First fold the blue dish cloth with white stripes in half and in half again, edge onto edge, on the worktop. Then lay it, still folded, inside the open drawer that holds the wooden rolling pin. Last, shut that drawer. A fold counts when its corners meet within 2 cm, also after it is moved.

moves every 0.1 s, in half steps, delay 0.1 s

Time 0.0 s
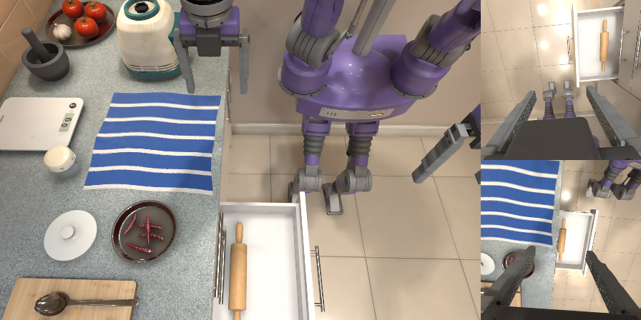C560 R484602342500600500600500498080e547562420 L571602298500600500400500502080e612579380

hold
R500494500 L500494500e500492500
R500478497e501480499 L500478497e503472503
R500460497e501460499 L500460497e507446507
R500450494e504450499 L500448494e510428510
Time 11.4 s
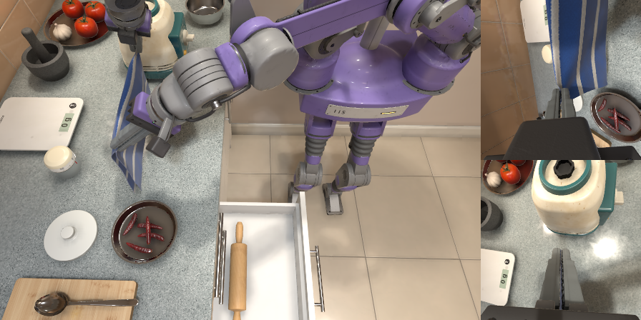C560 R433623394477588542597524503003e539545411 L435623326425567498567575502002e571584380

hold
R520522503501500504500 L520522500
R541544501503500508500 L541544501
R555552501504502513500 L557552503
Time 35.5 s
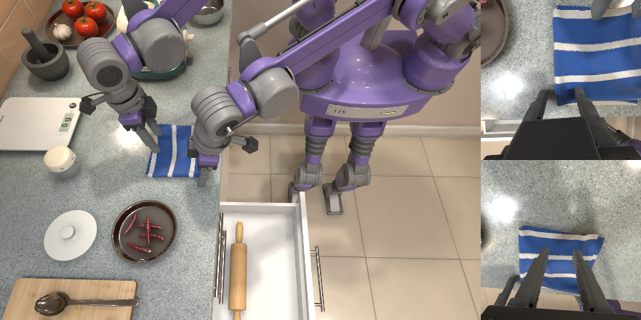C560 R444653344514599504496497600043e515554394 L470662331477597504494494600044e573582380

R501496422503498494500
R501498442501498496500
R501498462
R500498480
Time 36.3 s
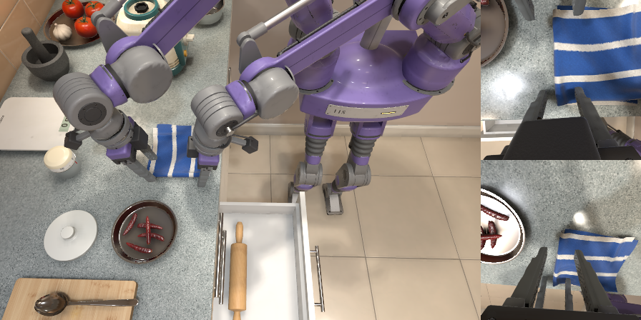C560 R444652330517598506494495600043e510559387 L470662331477597504494494600044e573582380

R501530504500506500500
R500536506500506500500
R500536506500506500500
R501532504500506500500
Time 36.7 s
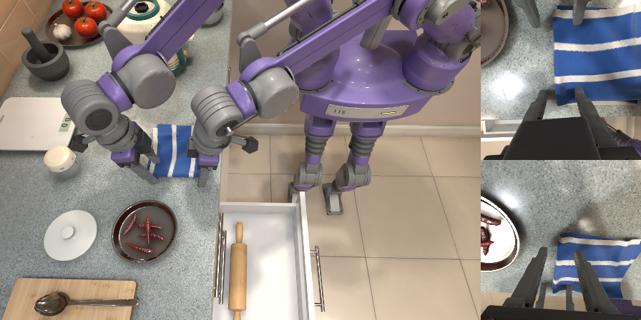C560 R445659331517598505498495600043e509560386 L470662331477597504494494600044e573582380

R500526503
R499516501500502500500
hold
hold
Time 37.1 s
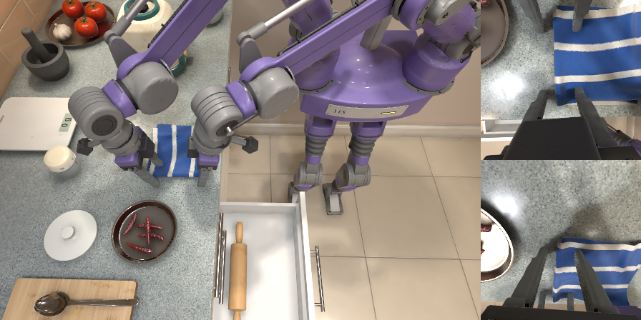C560 R445662331517598505500495600043e508561386 L470662331477597504494494600044e573582380

hold
R499504501500500500492 L500504503500500500490
R499504504500500500482 L500504503500500500481
R499504507 L499504507
R500504511499500499474 L499504510501500499474
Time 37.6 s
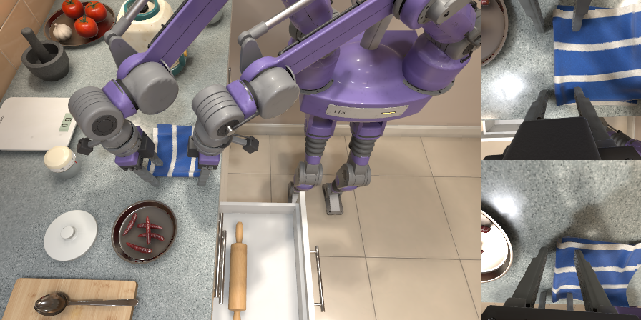C560 R445662332517598506500494600027e508561386 L470662332477597504495494600027e573582380

R500504508 L499504510
R500506508500500500492 L499504510499500499492
R497506511 L499504513
R499506513 L499504513
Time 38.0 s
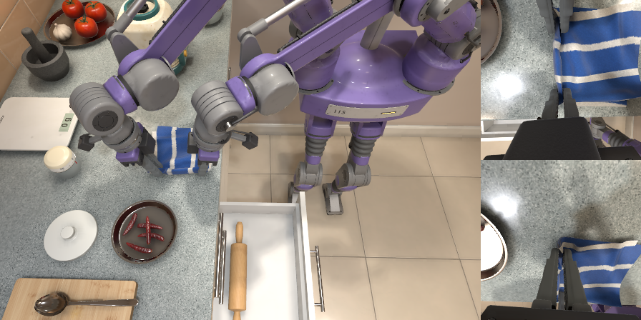C560 R445662334517598505500495600007e508560387 L470662334477597504494495600008e573581381

R497506511 L497504511
R499504510 L497504508
R499504507 L499504507
R499502504 L500502506
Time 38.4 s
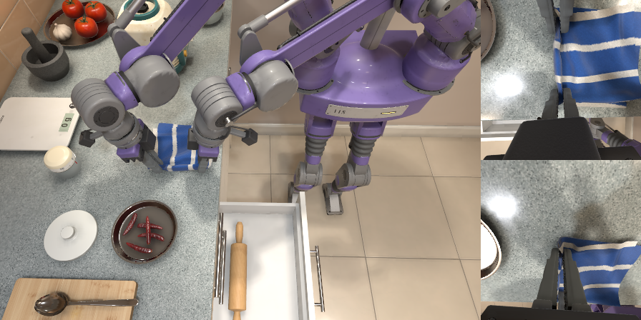C560 R445662336517598505500495600007e509559388 L470662336477597504494495600008e573580382

R499488504 L499486504
R499474507500500500495 L499472504
R500476506 L500476503
hold
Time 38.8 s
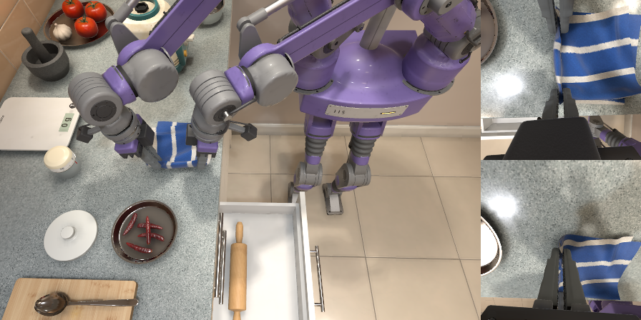C560 R444659337517598505500495600006e510558389 L470658337477597504494495600007e574579383

hold
hold
hold
hold
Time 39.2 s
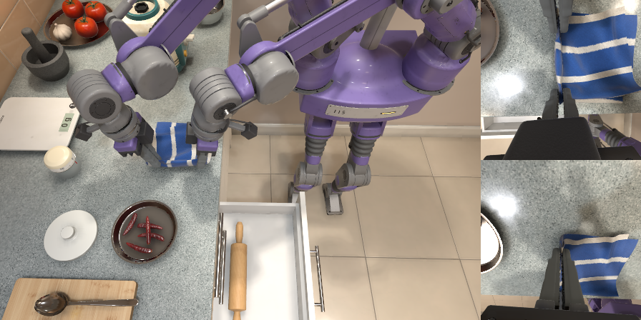C560 R445658337517598505500495600003e510558389 L470658337477597504494495600007e574578383

R500508497 L500510500
R500516494500500500510 L500520497
R500518494500500500509 L500522494
R499512496500500500521 L500520494
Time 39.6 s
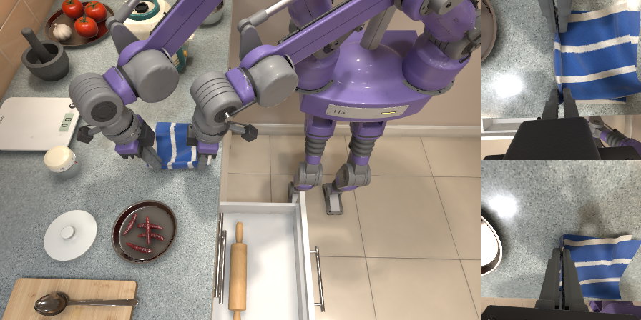C560 R445661336517598505500495600012e509559389 L470661336477597504494495600007e574579382

R500504497 L500514497
R501496496 L500510500
R500474497
R497456506500498500500
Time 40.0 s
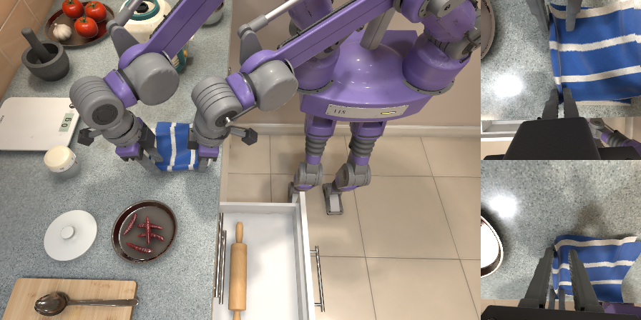C560 R445659336517598505500495600024e510558389 L470662336477597504495495600007e573580382

R496466535497492500500
R493486566496486501500
R491500582493484501500
R491506582494484500500
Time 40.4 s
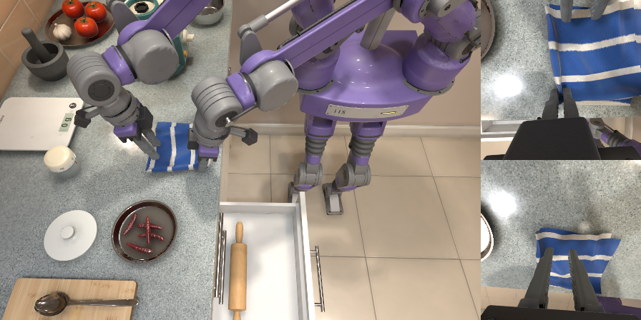C560 R444654347516599503492498600024e514554395 L470662336477597504494495600007e573580382

R493506564496486501500
R494504542499490501500
R497504520
R499502507
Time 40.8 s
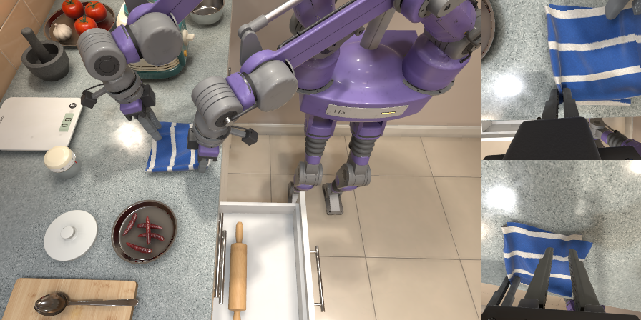C560 R443655358516599502485500599024e516552399 L470662336477597504494495600007e573580382

hold
hold
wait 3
R497502497
hold
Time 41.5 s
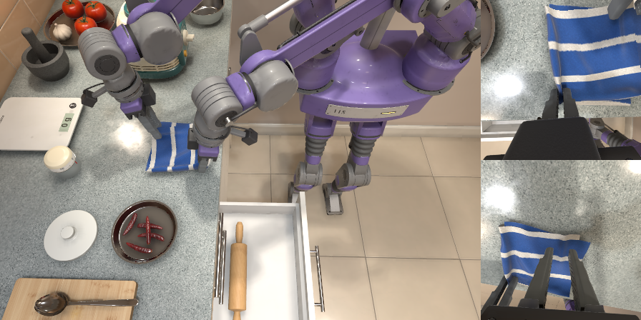C560 R443655358516599503485500599024e515552399 L470662336477597504494495600007e573580382

hold
hold
R499514501
R499528504
R500534506
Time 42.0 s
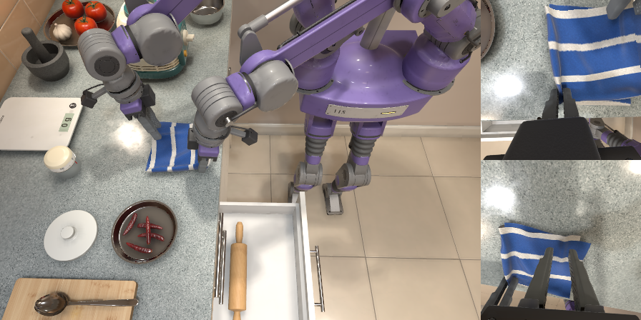C560 R442656358516599503485500599024e515553398 L470662336477597504494495600007e573580382

R499530504
R500518503
R499506501499500501497
R499504501499500501509
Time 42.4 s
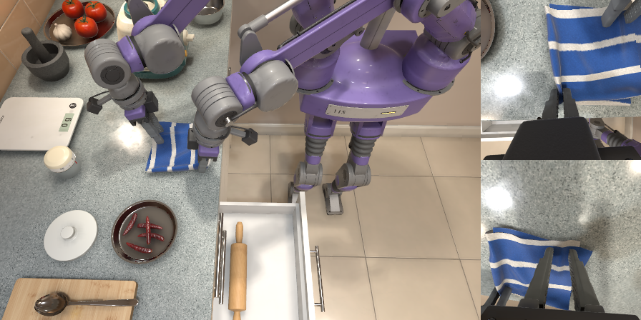C560 R442662359515599502485500599024e513554398 L470662336477597504494495600007e573580382

hold
hold
hold
hold
R499504499500500500492
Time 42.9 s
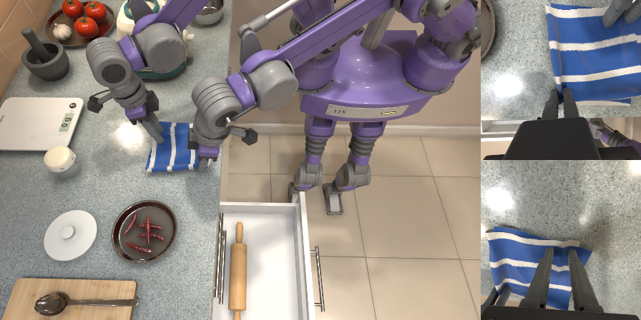C560 R442662359515599502485500599023e513554398 L470662336477597504494495600007e573580382

R499504499501500501490
R499504499500500503500
R500504500500500503493
R499504501500500503493
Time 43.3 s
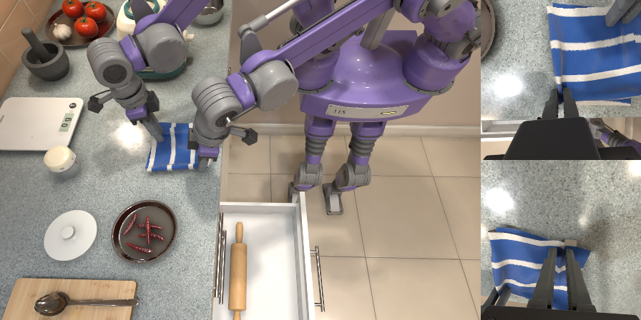C560 R442662359513599502485500599003e514553398 L470662336477597504494495600007e573580382

R499504499500500503495
R499502499500500503500
R499502499500500503500
R500504500500500503500
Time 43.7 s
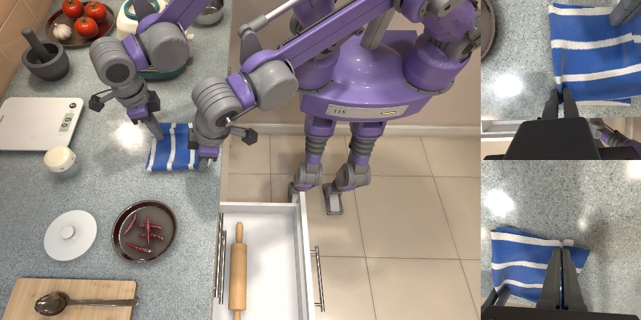C560 R442662359511599502485500599002e515553398 L470662336477597504494495600007e573580382

R500504500500500503500
hold
hold
R500494500500502500500
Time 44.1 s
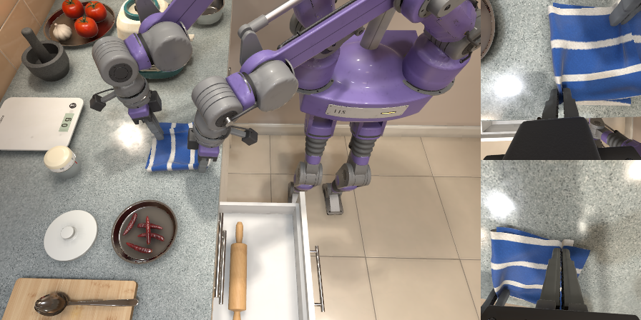C560 R442662359510599501485500599002e515553399 L470662336477597504494495600007e573580382

R501488504500504500500
R506490508500508500500
R508496511500510500500
R507502513500512500500
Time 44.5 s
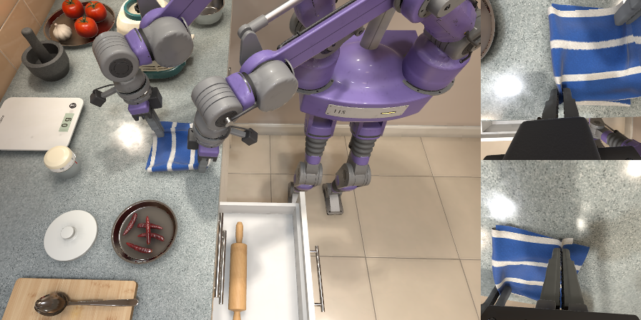C560 R444660360510600501490500599002e517551400 L470662336477597504494495600007e573580382

R506506511500512500500
R503510506
R501512501
hold
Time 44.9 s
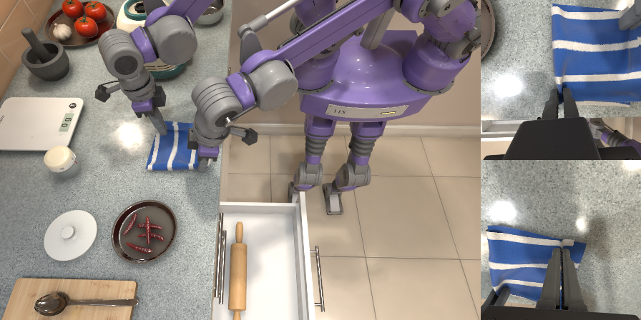C560 R444662362510600500495501600002e518551400 L470662336477597504494495600007e573580382

hold
hold
R497502500501500499510
hold
hold
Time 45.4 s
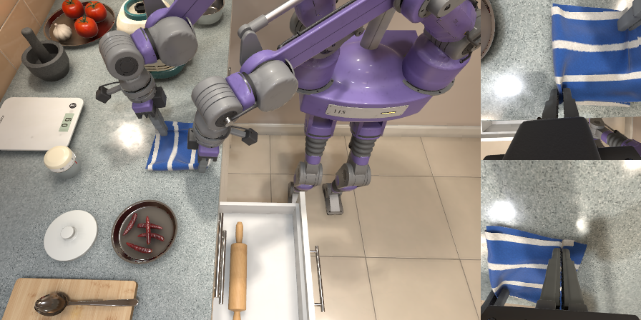C560 R444662362510599500495500600005e517551400 L470662336477597504494495600007e573580382

R500502500
R500502500500500500506
hold
R500502500500500500506
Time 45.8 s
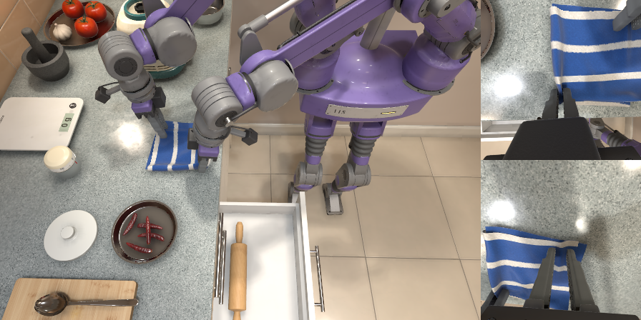C560 R444662362510599500495500600018e517551400 L470662336477597504494495600007e573580382

R499502501
R499502504
R499502504
R499500504
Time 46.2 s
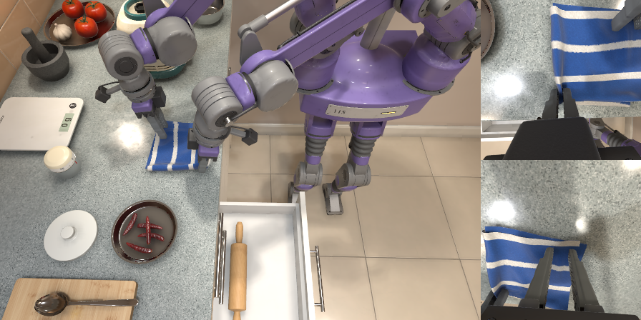C560 R444662363510599500495500600024e517551401 L470662336477597504494495600007e573580382

R500480500
R499460493500500500507
R500460472500502497500
R500474446501506496513
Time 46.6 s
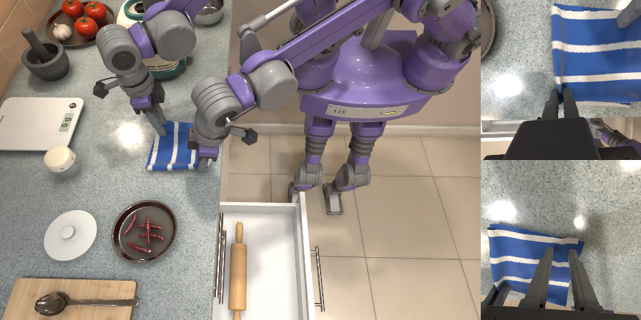C560 R444656362510599500495500600024e520550401 L470662336477597504494495600007e573580382

R500488424503508494500
R500494412503508494505
R500498415501508493500
R501500425501506493500
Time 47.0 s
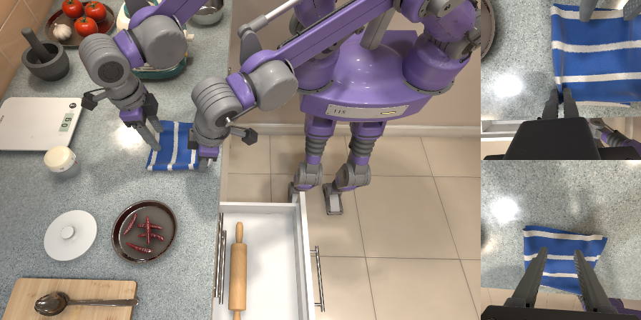C560 R445653346514599502501498600042e515554395 L470662336477597504494495600007e573580382

R500500443501504496500
R500500463500504497500
R499500482
R499500493500502500503
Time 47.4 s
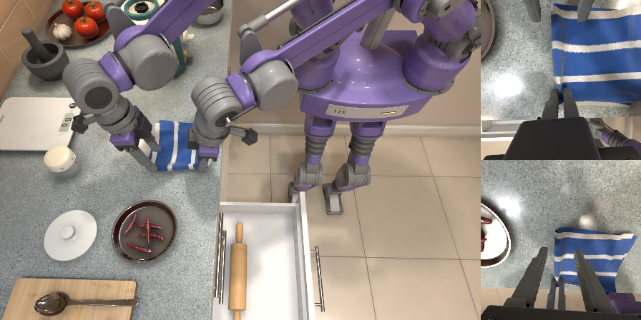C560 R445653335518598502504497600042e512557391 L470662336477597504494494600007e573580382

hold
hold
hold
hold
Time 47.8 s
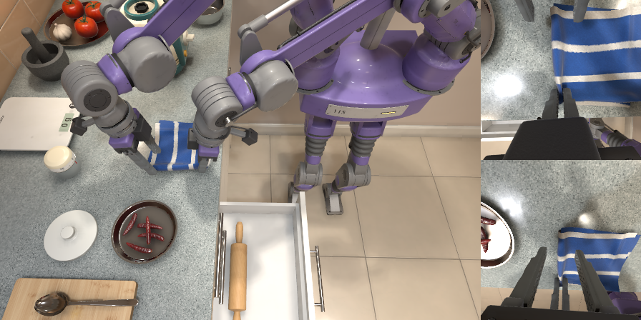C560 R445653335517598502504497600045e512557390 L470662336477597504494494600007e573580382

hold
hold
hold
R499502501
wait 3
R497514500500498500500
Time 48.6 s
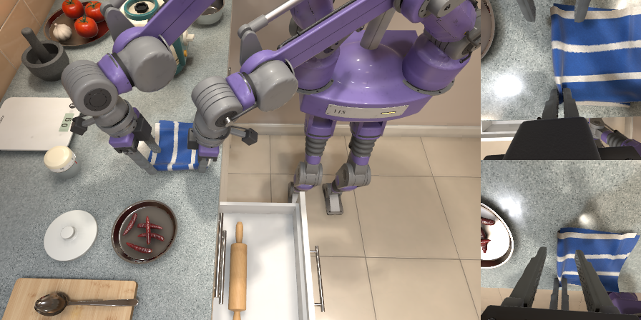C560 R445653335517598502504497600045e512557391 L470662336477597504494495600007e573580382

R497530500
R496538501500498500500
R496536501500498500500
R496532501499498499500
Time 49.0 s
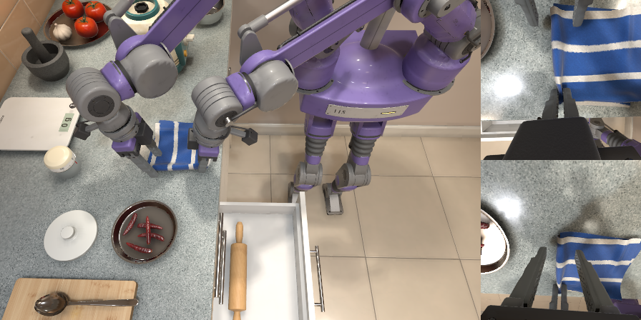C560 R444659335517598502503497600045e509558389 L470662336477597504494495600007e573580382

R497528500499498499500
R500518500500498500500
hold
hold
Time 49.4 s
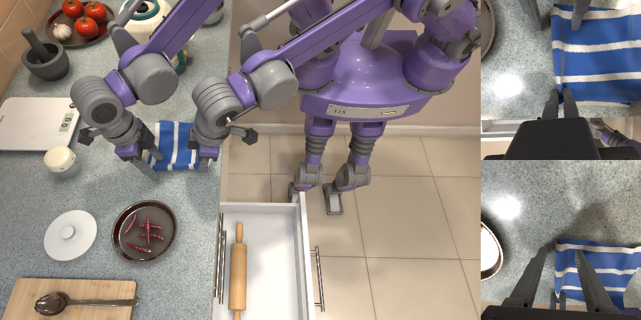C560 R444662336518598502502497600045e508559388 L470662336477597504494495600007e573580382

R499512501499500499490
R497512503497500500480
R499512504
R499512504497500500487
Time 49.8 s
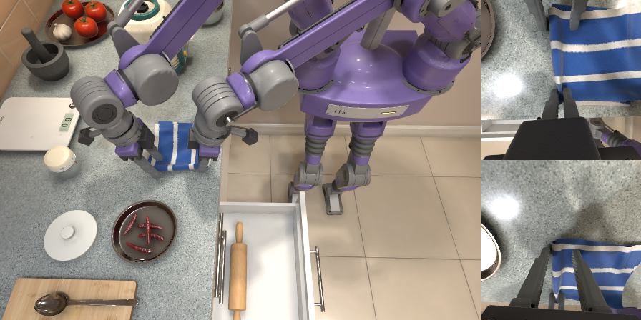C560 R444662337517598503502497600025e509559389 L470662336477597504494495600007e573580382

R499512507
R499512507499500499493
R499512510
R499510510
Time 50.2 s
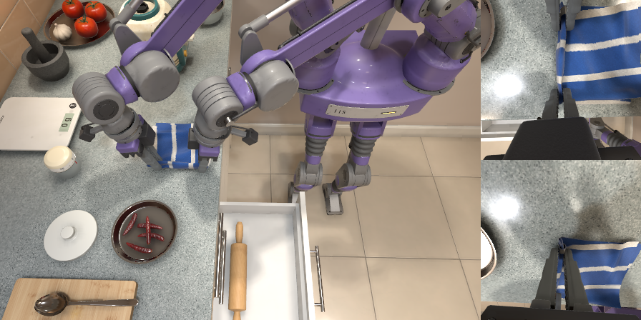C560 R444662338518598503502497600008e509559389 L470662336477597504494495600007e573580382

R499510510
R497508508
R497506506
R497506506
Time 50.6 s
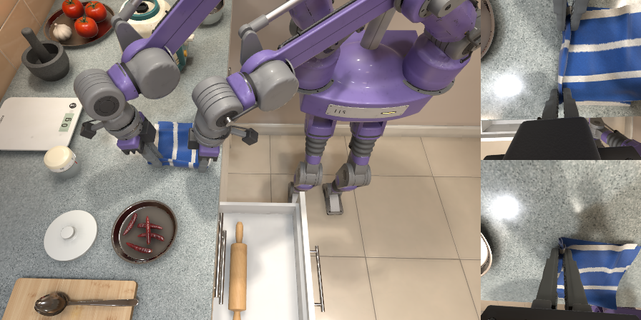C560 R444662340518598502502498600008e509558390 L470662336477597504495494600007e573580382

hold
hold
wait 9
R497502500500500500507
R497498500500500500509
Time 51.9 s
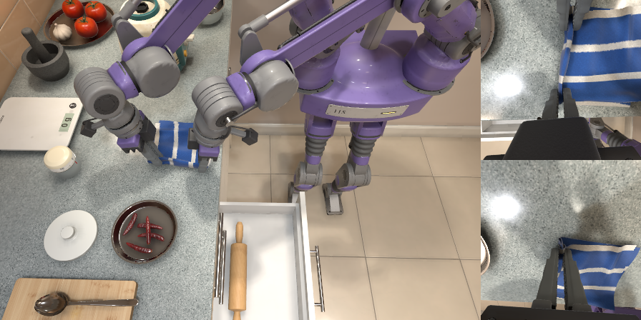C560 R444662341518598502502498600007e509558390 L470662336477597504495494600007e573580382

hold
hold
R500500500
R497500500
R487500499497500489500
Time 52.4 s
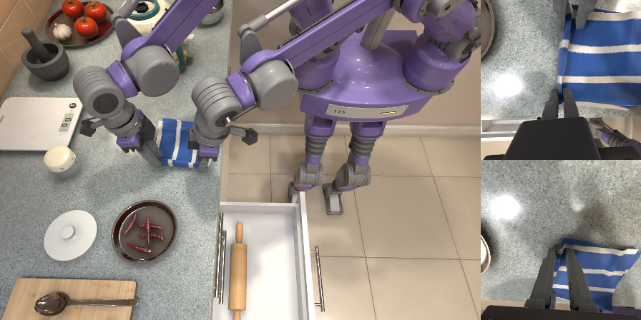C560 R444661341518598502502498600016e510558391 L470662336477597504495494600007e573580382

R476500499497500477500
R469502500497500472500
R469504500496500473500
R482504499497500483500
